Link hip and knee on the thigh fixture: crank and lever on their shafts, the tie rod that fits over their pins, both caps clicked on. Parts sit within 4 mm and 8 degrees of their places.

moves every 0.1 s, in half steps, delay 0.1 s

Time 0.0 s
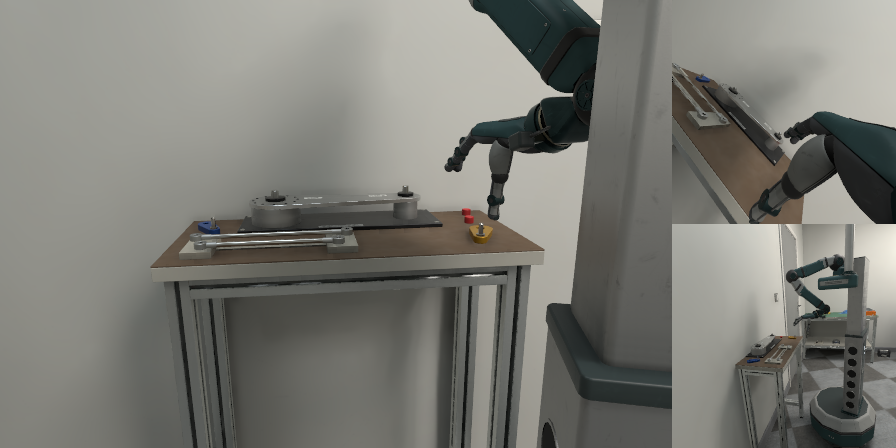C514 R548528424478588542469453582096t515488623i521606624m504606625e547432437

hold
B500500502
B499500507
B498500514
B498500521
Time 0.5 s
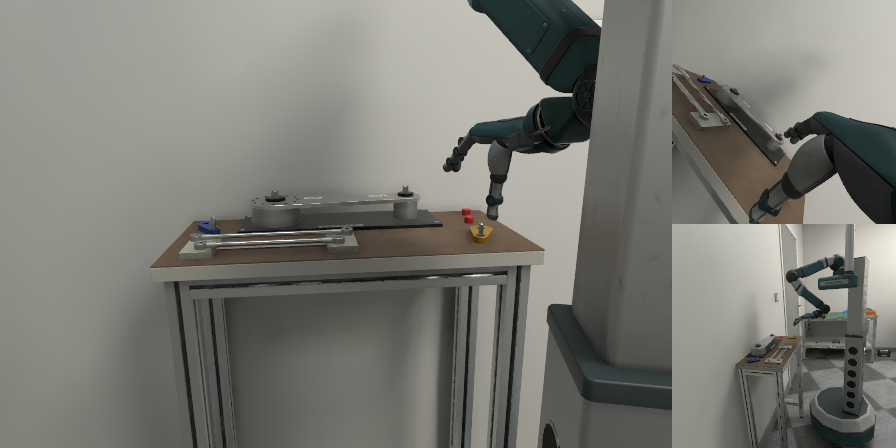C514 R547528423477588542467453582096t515488623i521606624m504606625e545432436

B497500528
B496500534
B495500540
B495500547
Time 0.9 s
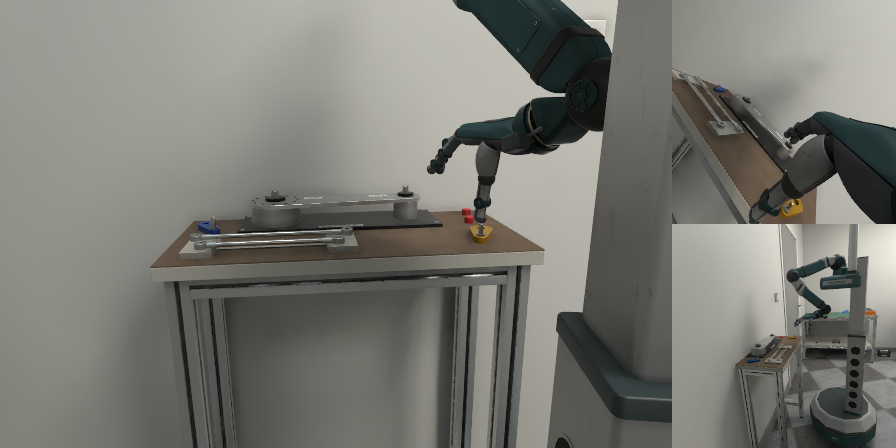C514 R539528418473588539459453578096t515488623i521606624m504606625e536432431

B495500553
B494500558
B493500562
R498500498 B492500567
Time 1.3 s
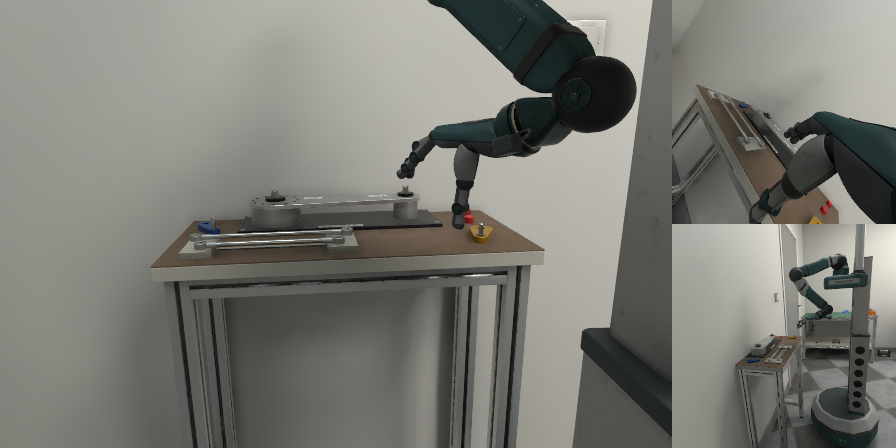C514 R527528408467588534447453570096t515488623i521606624m504606625e522432420

B492499571
B491499576
R500500500500500500500 B491499578
B491499580
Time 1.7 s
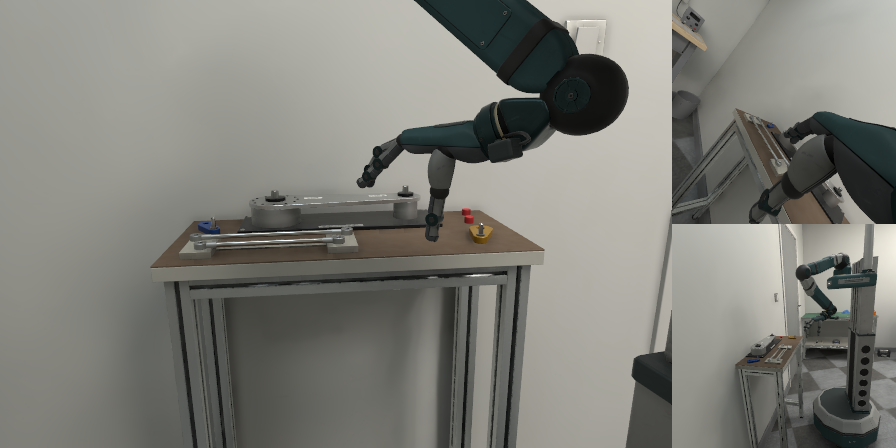C514 R513528392460588526432453556096t515488623i521606624m504606625e507431402

B491499582
B491499585
B490499586
B490499586
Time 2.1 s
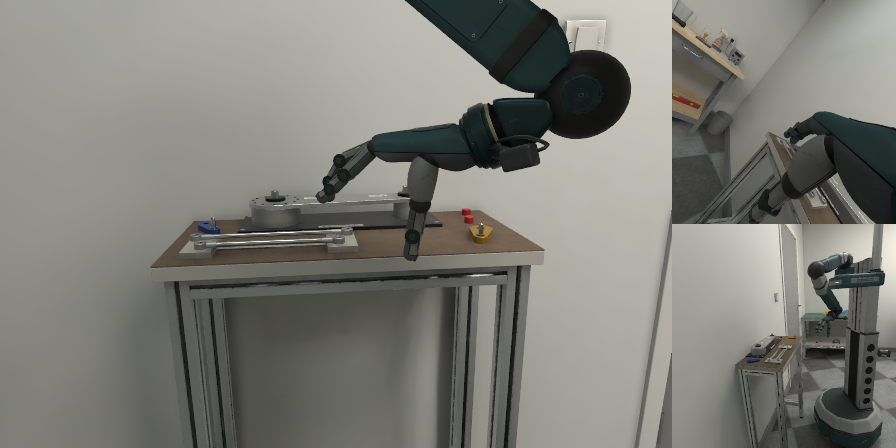C514 R503528371455588515420453538096t515488623i521606624m504606625e494431379

B490499585
B491499585
B491499583
B491499581
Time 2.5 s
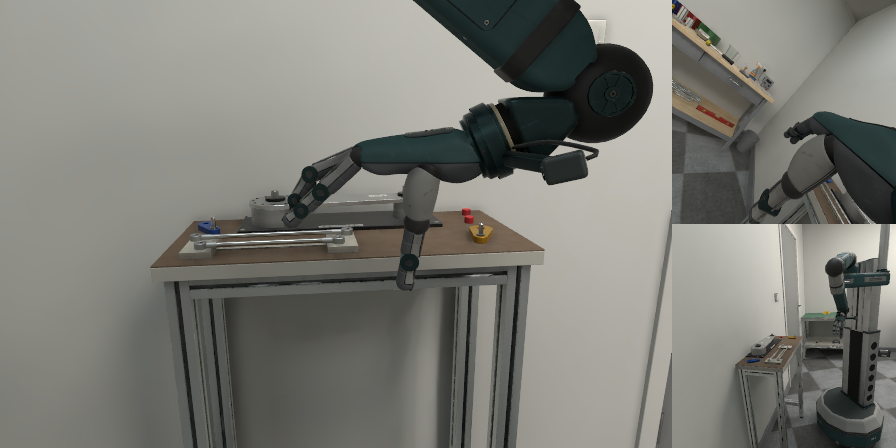C514 R499528347453588503413453516096t515488623i521606624m504606625e488431353

B491499579
B492499576
B492499573
B492499568
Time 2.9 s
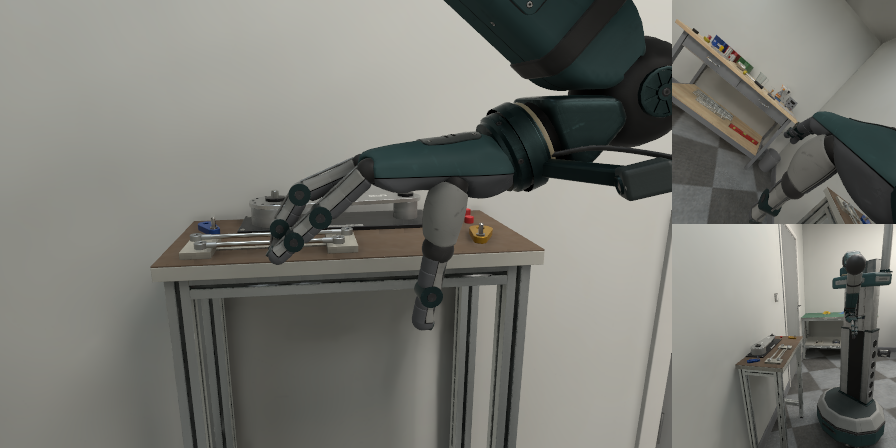C514 R501528326453588493412453496096t515488623i521606624m504606625e488431329

B493499564
R502498500 B494499559
B494499555
B494499549
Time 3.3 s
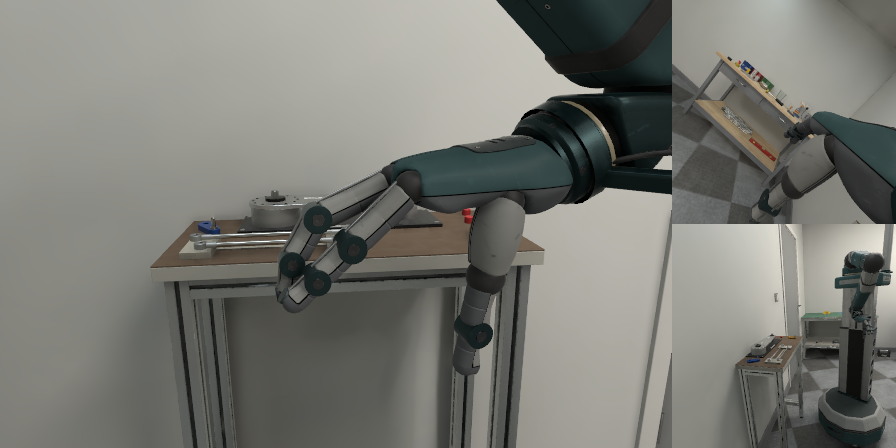C514 R505528309455588484414453480096t515488623i521606624m504606625e493431310

B495499542
B496499536
B497499531
B498499524
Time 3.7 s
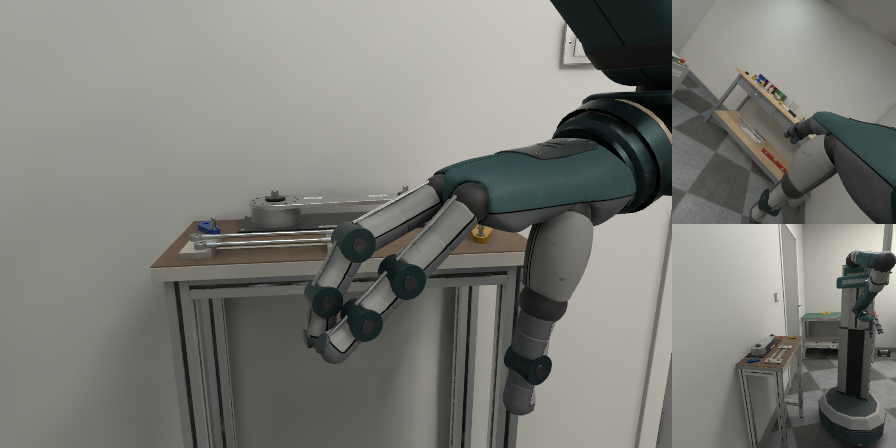C514 R510527300457588479417453471096t515488623i521606624m504606625e497431299

R500500502 B498500517
B499500510
B502500504
B512500501
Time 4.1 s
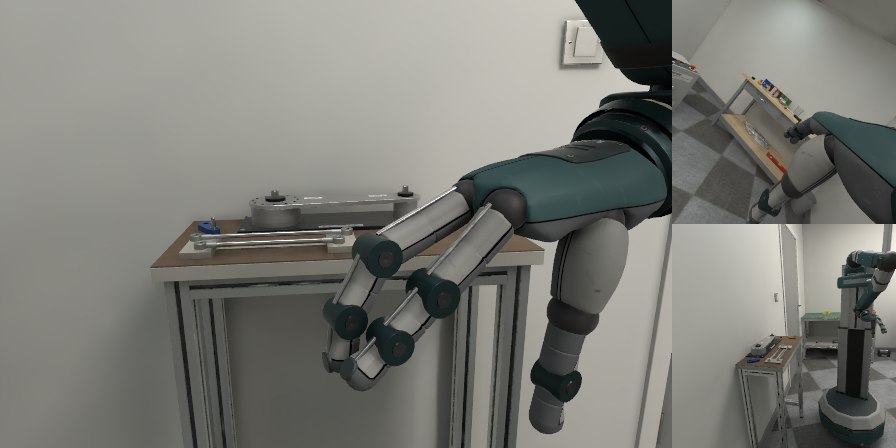C514 R511527297458588478418453468096t515488623i521606624m504606625e498431296

B527500501
R494502502 B541500503
B551500504
B554500504
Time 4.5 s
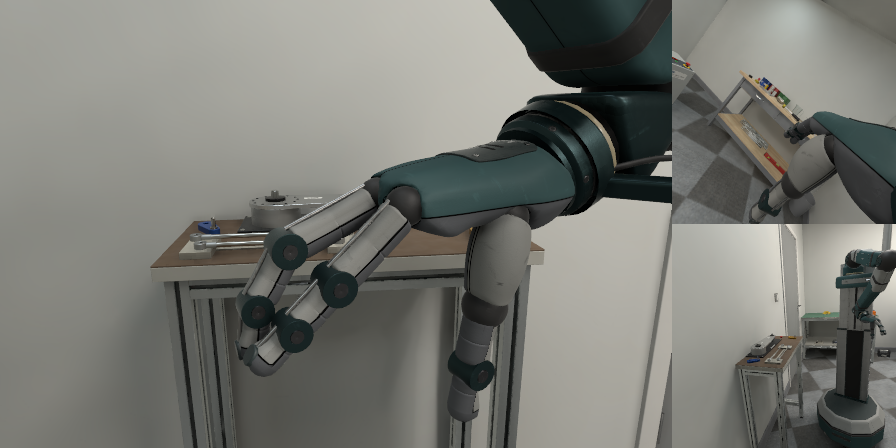C514 R495528301458588478418453468096t515488623i521606624m504606625e483432300

B550500503
B541500503
B528500502
hold
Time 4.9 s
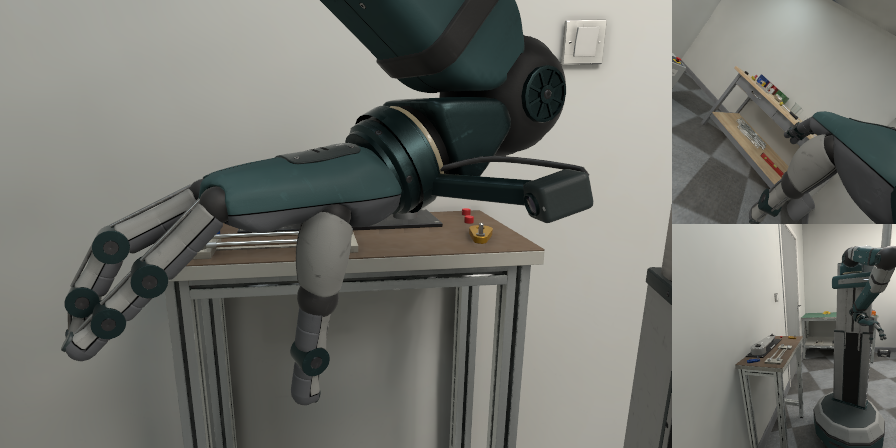C514 R478528305458588478418453468096t515488623i521606624m504606625e465431304

hold
hold
hold
hold
